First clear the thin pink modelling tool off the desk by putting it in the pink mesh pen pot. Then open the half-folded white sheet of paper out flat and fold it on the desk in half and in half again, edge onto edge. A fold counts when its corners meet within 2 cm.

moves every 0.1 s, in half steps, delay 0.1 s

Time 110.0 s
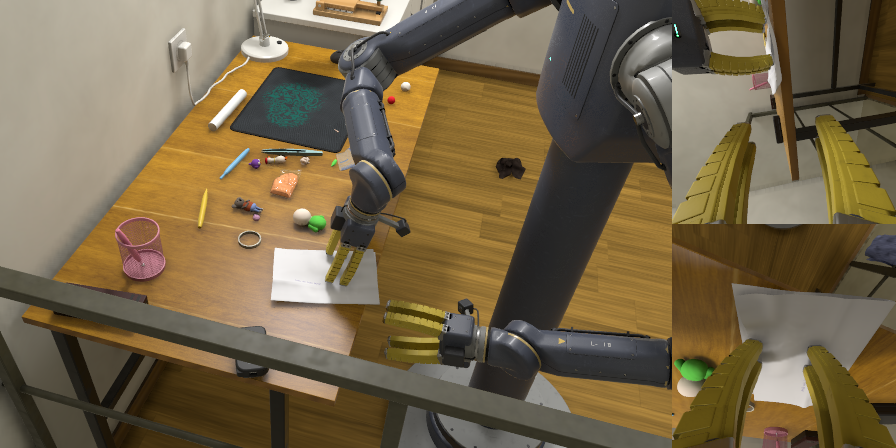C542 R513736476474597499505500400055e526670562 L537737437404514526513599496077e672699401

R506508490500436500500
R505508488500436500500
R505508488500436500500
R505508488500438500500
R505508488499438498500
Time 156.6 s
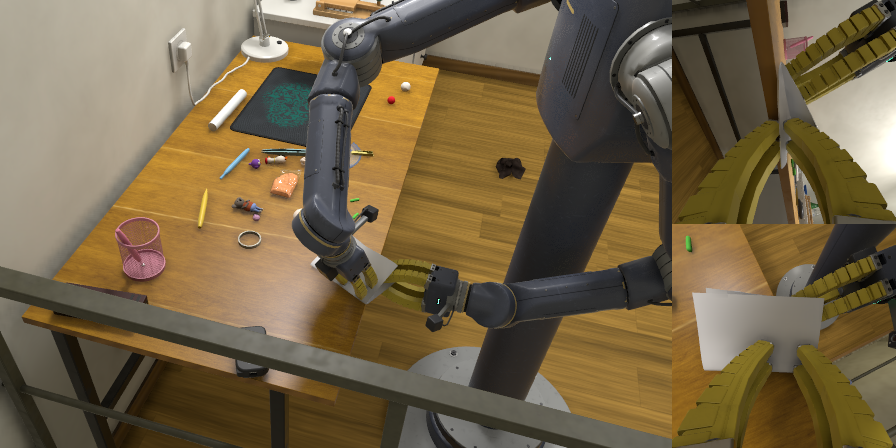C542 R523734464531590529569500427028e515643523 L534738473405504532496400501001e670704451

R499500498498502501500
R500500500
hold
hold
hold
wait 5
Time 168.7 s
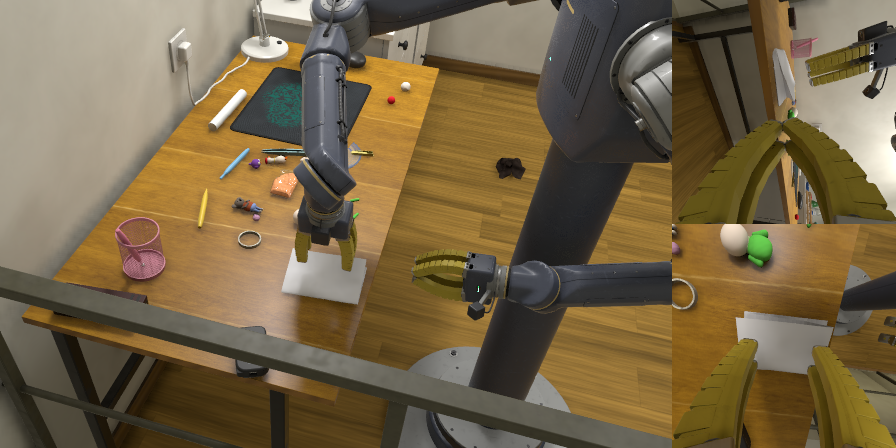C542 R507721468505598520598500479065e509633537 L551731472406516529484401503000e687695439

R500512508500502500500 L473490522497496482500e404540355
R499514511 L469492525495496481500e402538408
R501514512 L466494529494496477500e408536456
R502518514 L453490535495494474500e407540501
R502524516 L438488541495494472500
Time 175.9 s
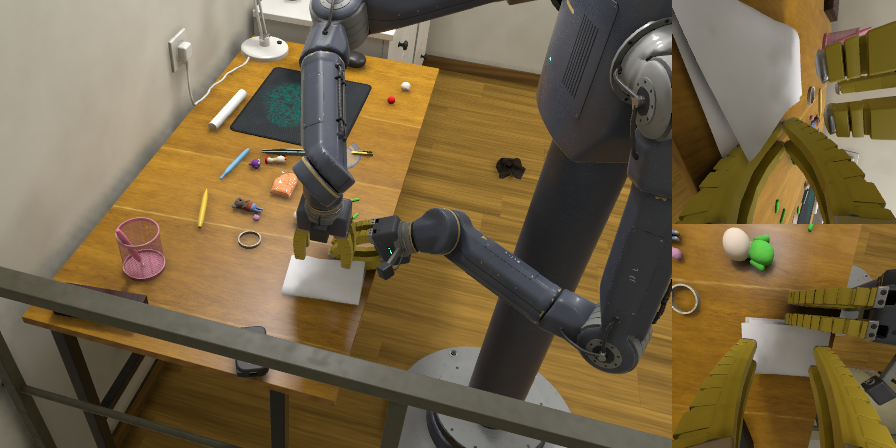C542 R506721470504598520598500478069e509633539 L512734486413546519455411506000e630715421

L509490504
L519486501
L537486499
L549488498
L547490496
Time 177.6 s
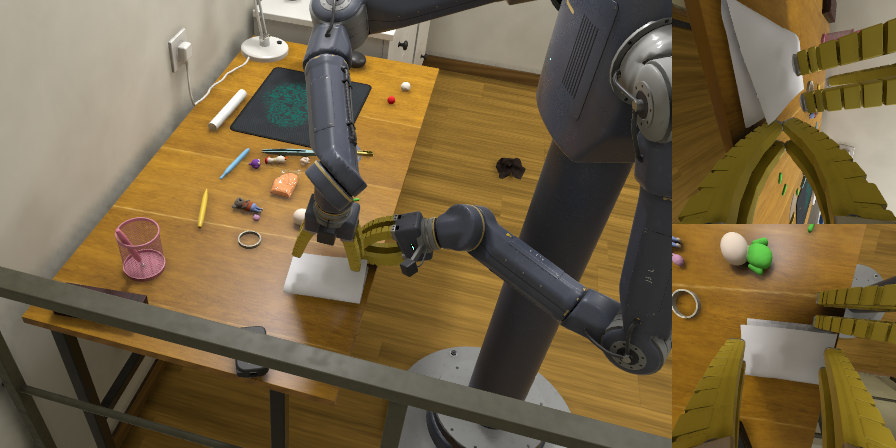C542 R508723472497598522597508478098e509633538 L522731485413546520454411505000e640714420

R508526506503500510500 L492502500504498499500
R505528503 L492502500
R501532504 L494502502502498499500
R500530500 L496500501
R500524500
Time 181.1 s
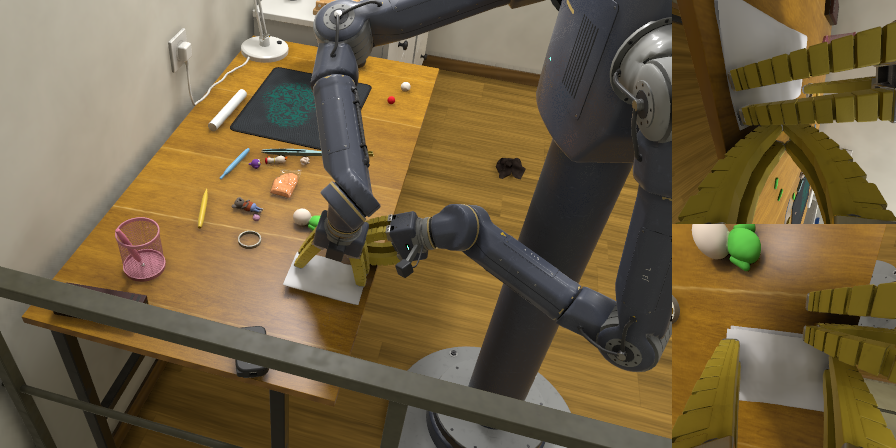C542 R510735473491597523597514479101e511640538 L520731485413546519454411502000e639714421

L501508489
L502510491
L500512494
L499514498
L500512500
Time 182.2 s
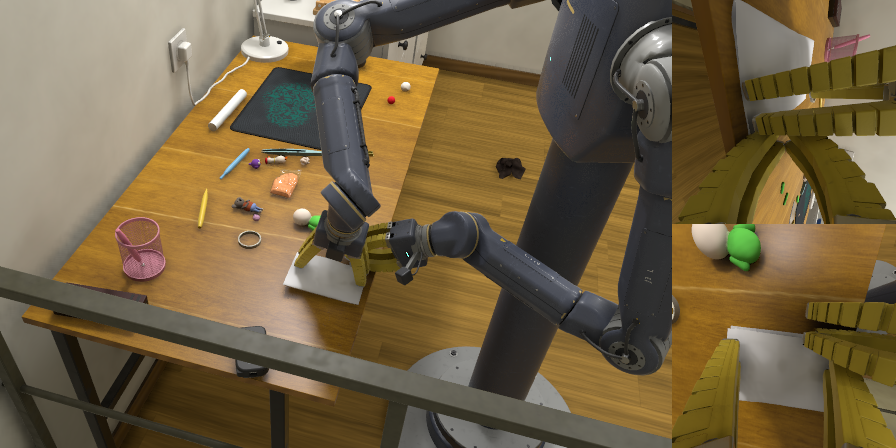C542 R510735473491597523597514479101e511640538 L520734484413545520454411502000e639714420

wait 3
R498504499
R497504497
R497504490
R496504486
R496504485
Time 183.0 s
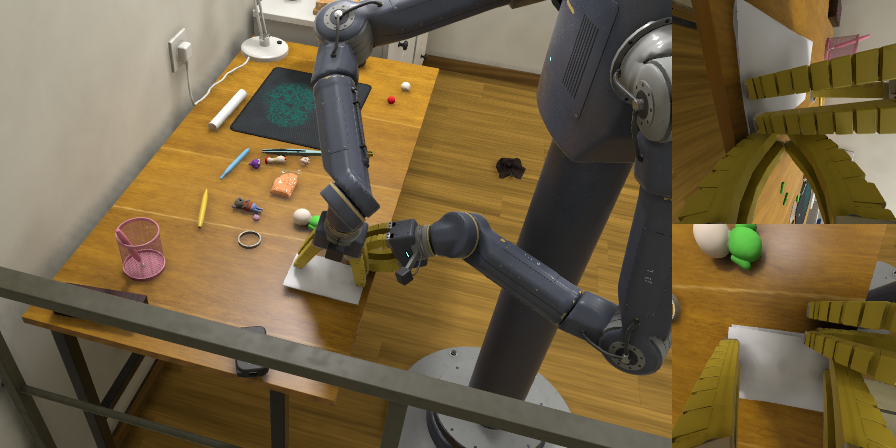C542 R510735473491597523597514479101e511640537 L520734484413545519454411502000e639714419

R496504485
R495504483
R496504485
R497504488
R497504490
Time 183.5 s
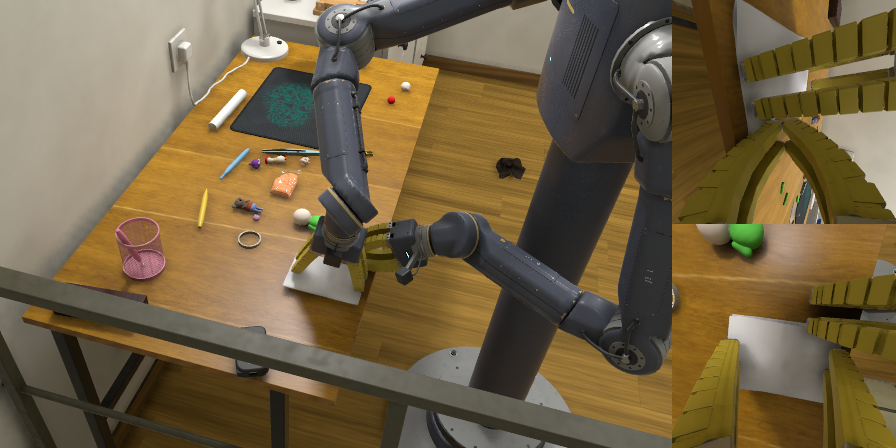C542 R509735469491597523597514479101e512641534 L520734483413545519454411502000e639714419

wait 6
L500508500
hold
hold
L500502500
L501498502
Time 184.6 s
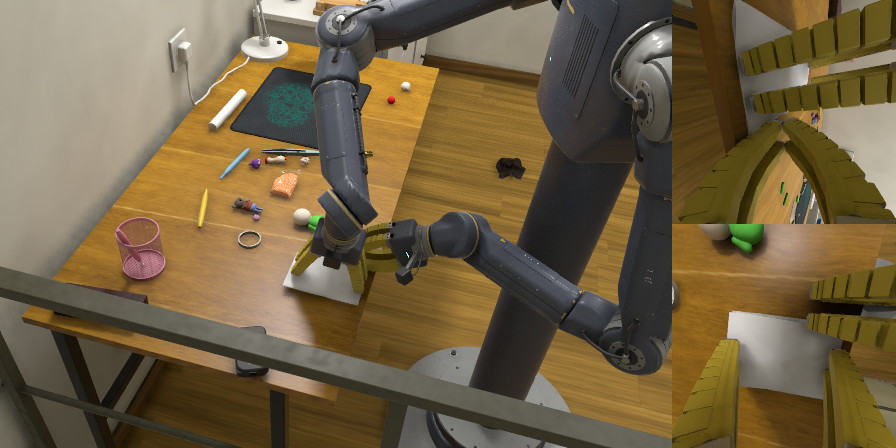C542 R509735468491597523597514479101e512641533 L520734483413545519454411502000e639714419

L502494501
L504492501
L506500500
L504506501
L502510499
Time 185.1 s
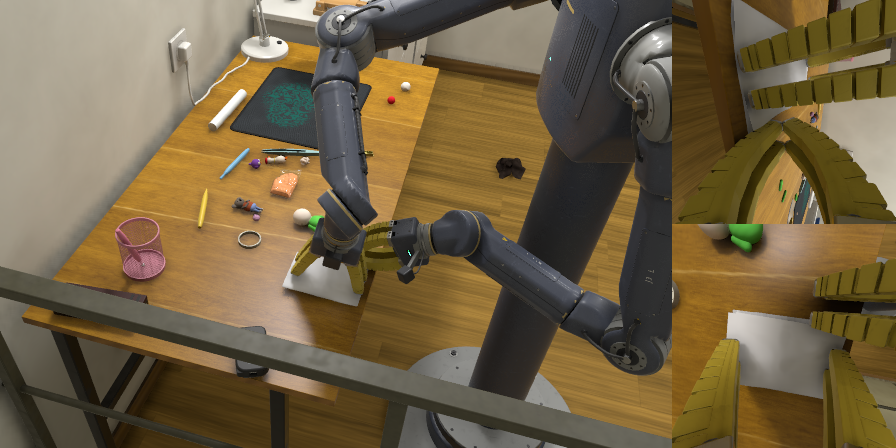C542 R509735468491597523597514479101e512641533 L521733484413546520454411501000e640714419

L500510500
R498502501
R499498504
R501494510
R502492516
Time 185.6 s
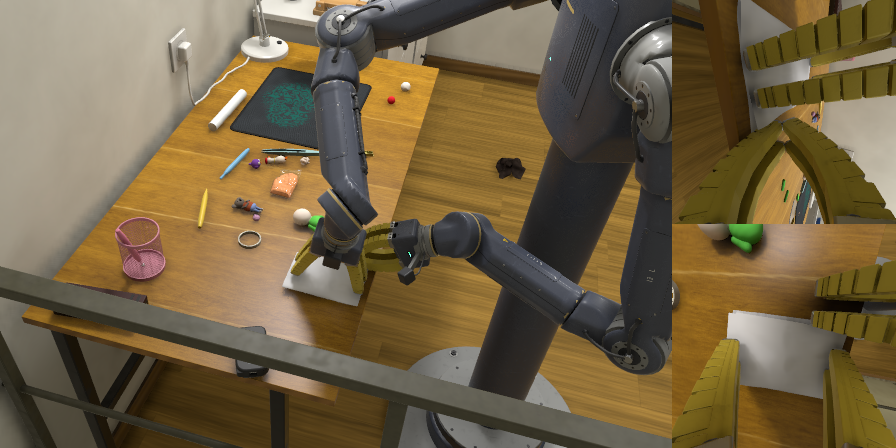C542 R509734468491597523597514479101e512641533 L521734484413545520454411502000e641714420

R503496520
R504500522
R503506518
R503510510
R502512506
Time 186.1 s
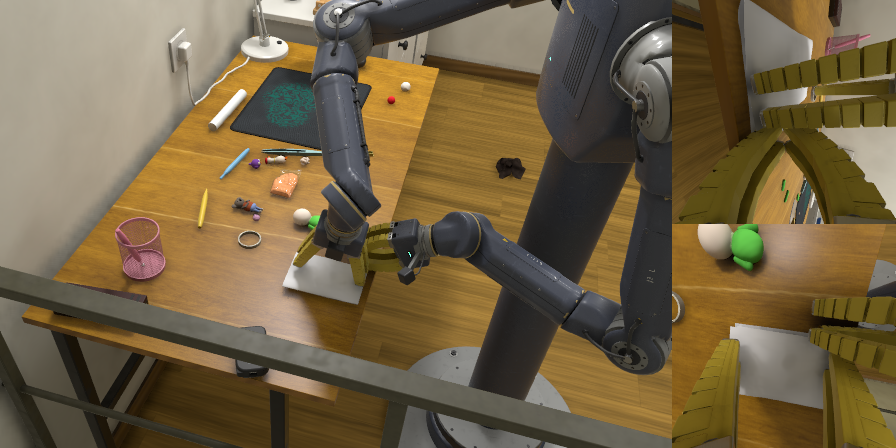C542 R509734473490597523596516479101e511640537 L521734484413545520454411502000e641714420

R501510504
hold
R499510504502500501500
hold
hold
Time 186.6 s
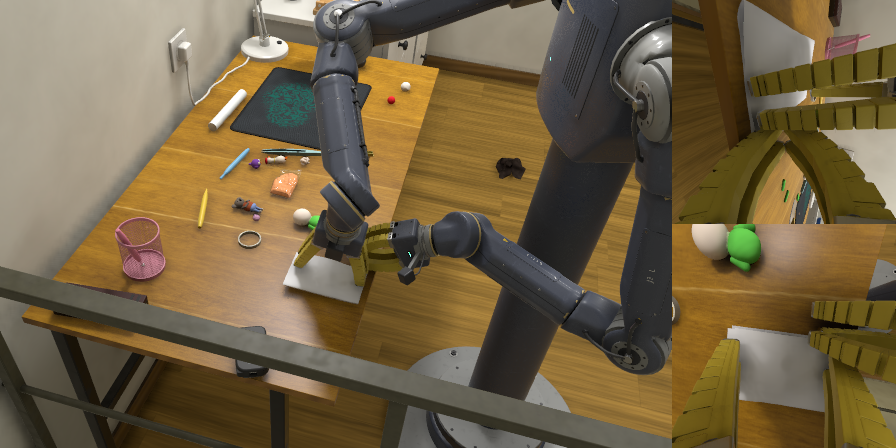C542 R510735473491597522597514478100e511640538 L521734484413545520454411502000e641714420

R501508502
hold
hold
hold
hold
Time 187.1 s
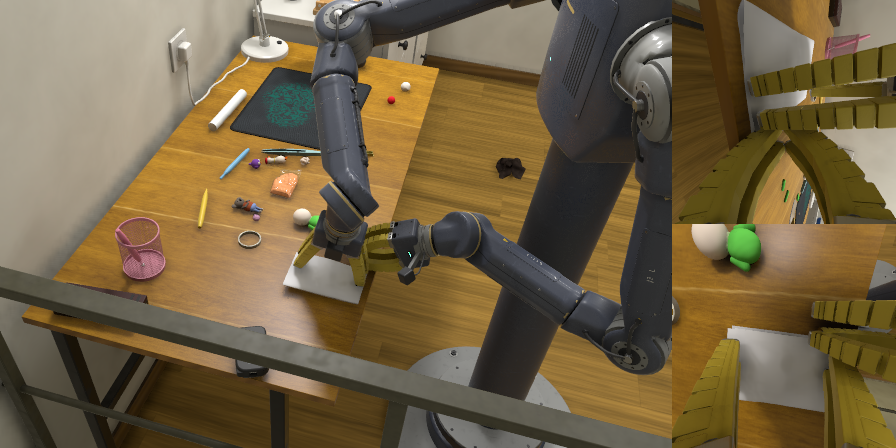C542 R510735473491597523597514478100e511640538 L521734484413545520454411502000e641714420

hold
hold
hold
hold
hold
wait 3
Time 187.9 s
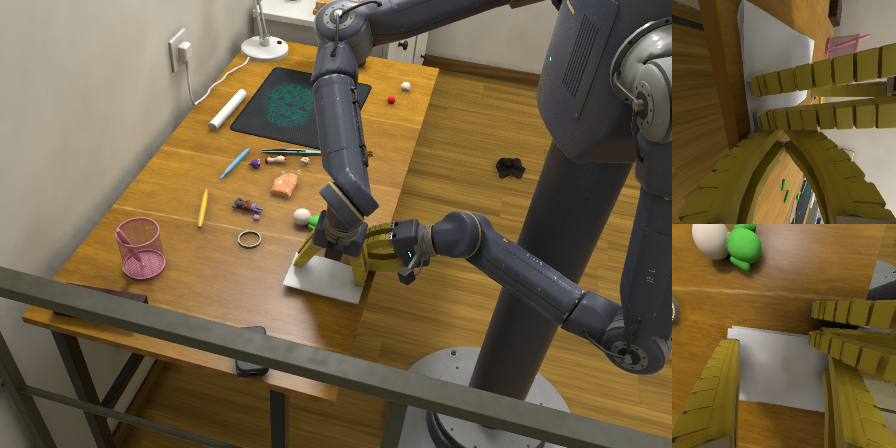C542 R510735473491597523597514478100e511640538 L521734484413545520454411502000e641714420

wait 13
R499508498
R498508494
R497508490
R496508486
R496508486
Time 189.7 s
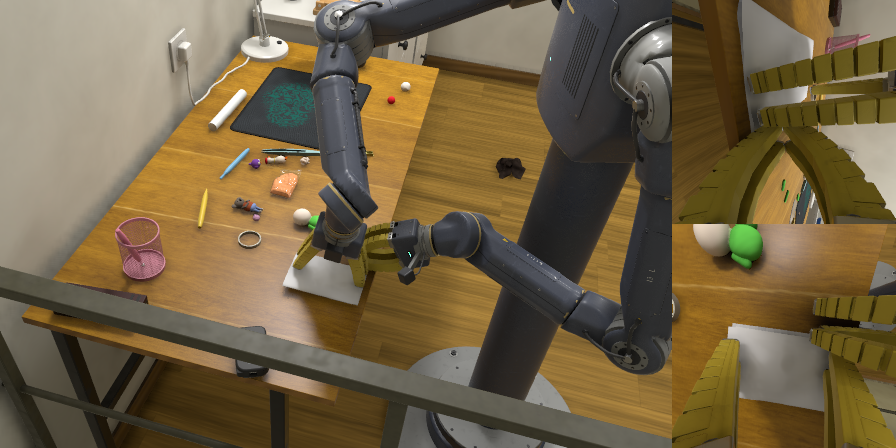C542 R509735472491597523597514479101e511641537 L521734484413545519454411502000e640714420

R496508486
R496508485 L500508500
R498508484
R496510486
R497510490
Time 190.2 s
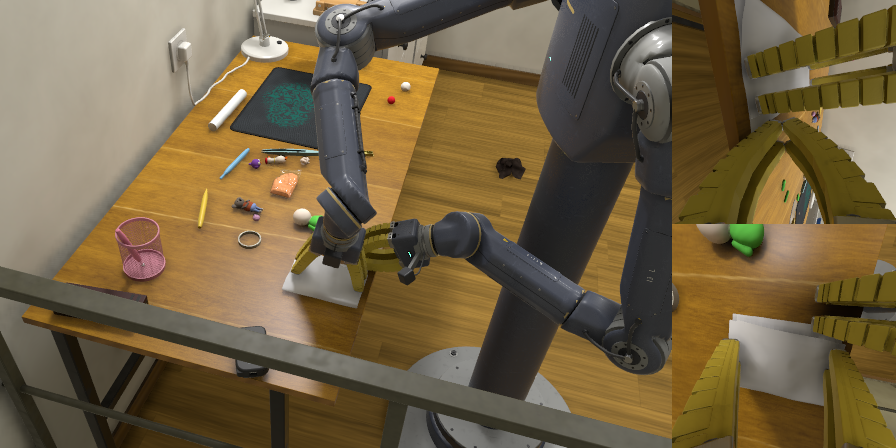C542 R509735469492597523597513479101e512641534 L521734484413545519454411502000e641714420

R498508492
R498508494
hold
hold
hold
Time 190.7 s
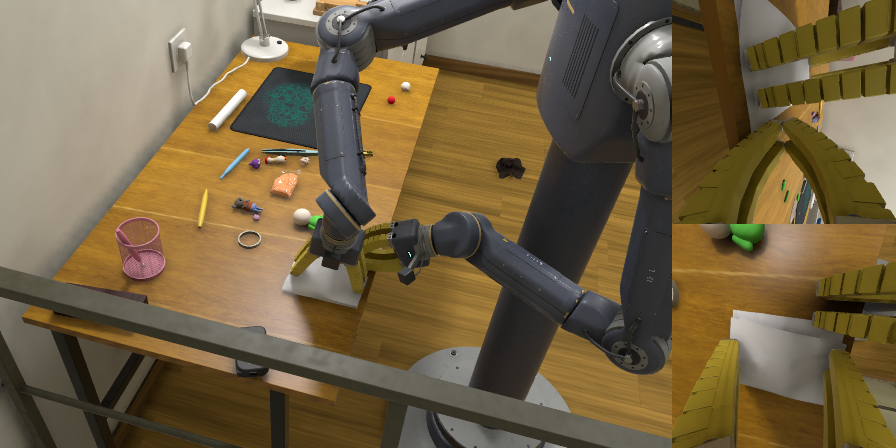C542 R508735468492597523597513479101e512641533 L521734484413545519454411502000e641714420

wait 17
R500510500
R501510502
R502508506
R501508510
R502510514
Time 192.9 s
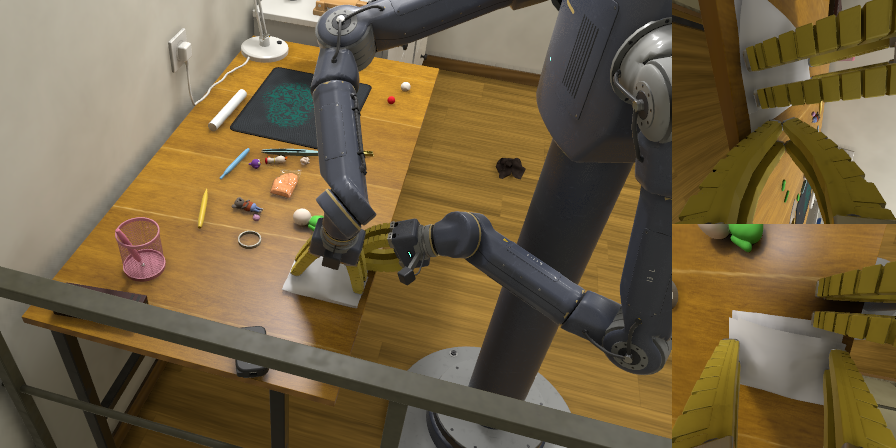C542 R509735469491597523597513478101e512641533 L521734484413545519454411502000e641714420

R502510516
R501510518
R501508518
R501508518
R502508516
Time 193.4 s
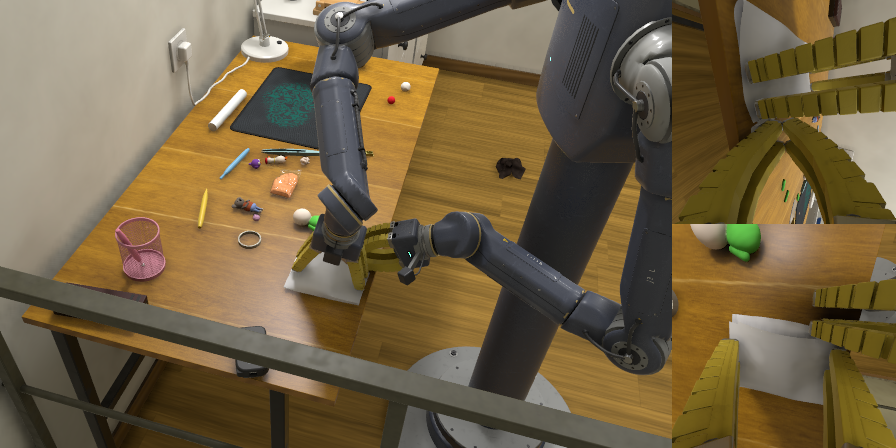C542 R509735471492597522597514478101e511641536 L521734484413545520454411502000e640714420

R501510512
R501510510
hold
hold
hold
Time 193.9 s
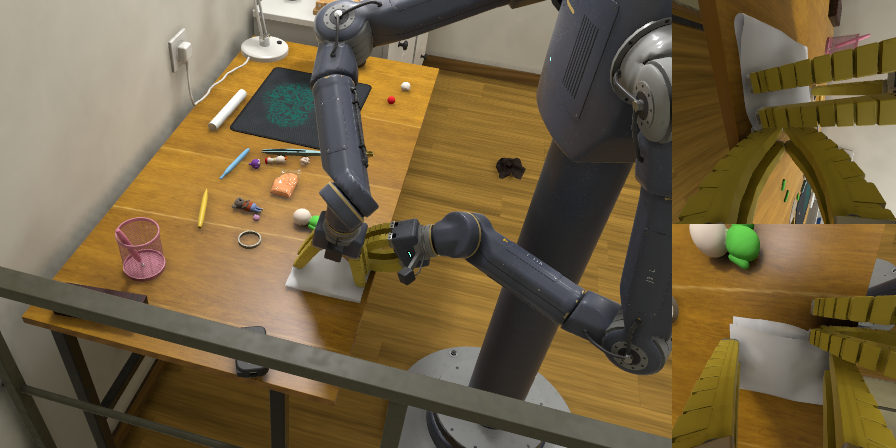C542 R510735473492597522596514478101e511641538 L521734484413545520454411502000e640714420

R499508504
R498508501
R497508497
R496508491
R495508487
R496508485
R496508485
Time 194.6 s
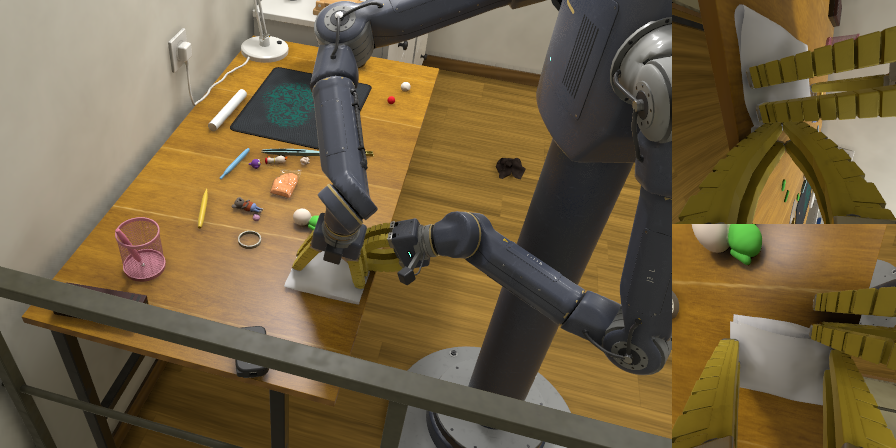C542 R509735471492597523597513479101e512641536 L521734484413545520454411502000e640714420

R496508486
R497510488
R497510490
hold
hold
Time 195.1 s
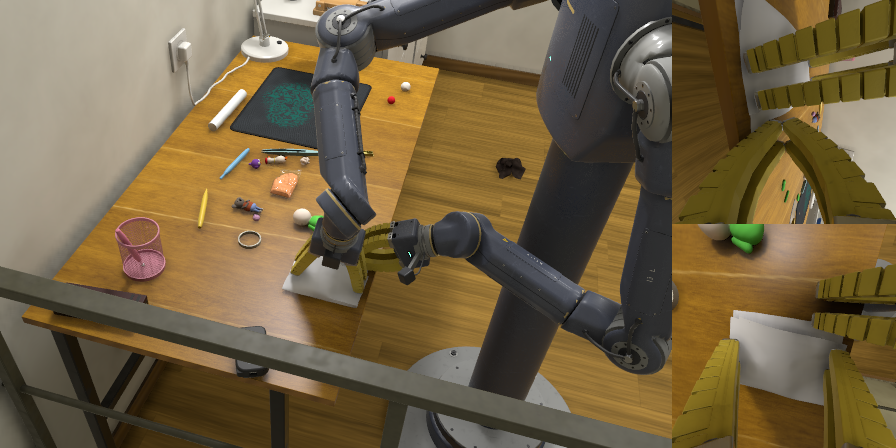C542 R509735468492597523597513479101e512641533 L521734484413545519454411502000e641714420

hold
hold
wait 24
R500506500
R500502500
R498494501
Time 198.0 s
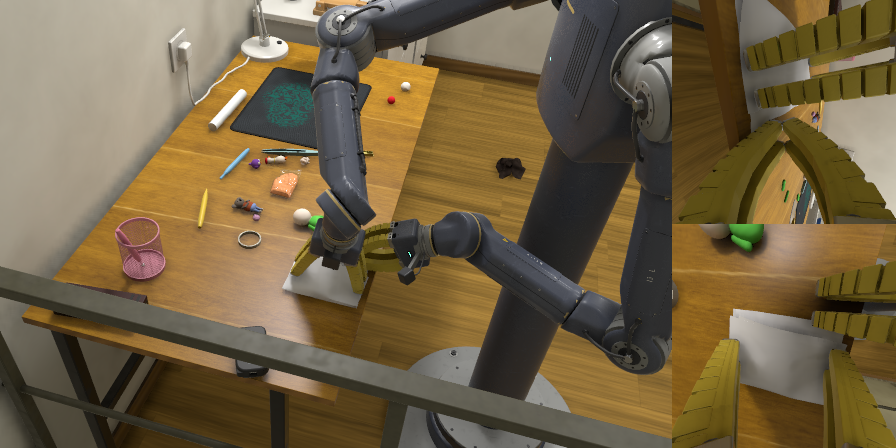C542 R509735468492597523597513479101e512641533 L521734484413545519454411502000e641714420

R499484502497502505500
R499474504489500505500
R500468506481498505500
R501472504481496505500
R501480502486498504500
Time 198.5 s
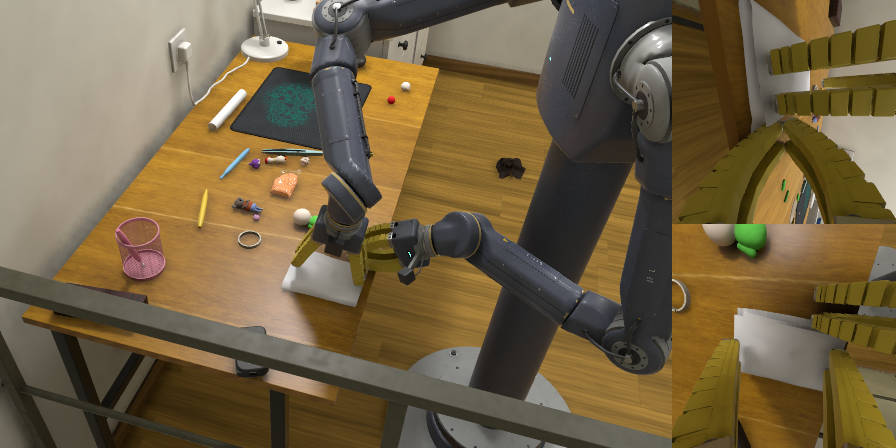C542 R509729469488598514596515478101e510638539 L521734484413545520454411502000e641714420

hold
R498500501498500501500
hold
R500500500
R500500500 L500500500500500500500
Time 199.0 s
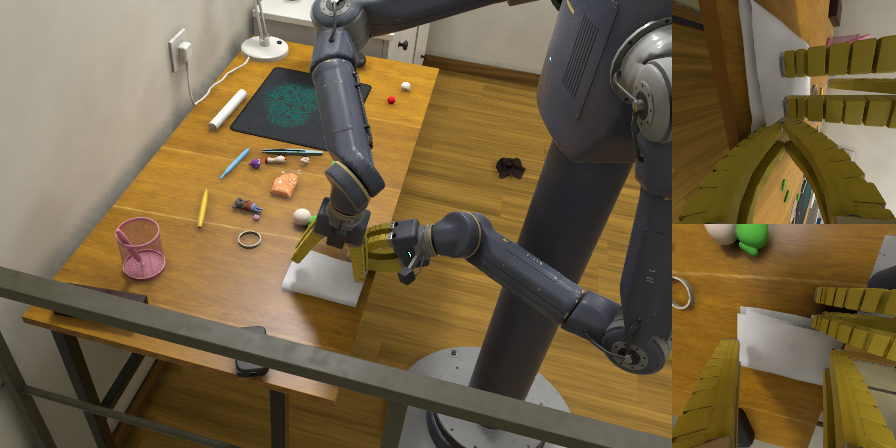C542 R509728469486599510596516478101e509637543 L521734484413545519454411502000e641714420

hold
hold
hold
hold
R500498500498500501500
R501496502
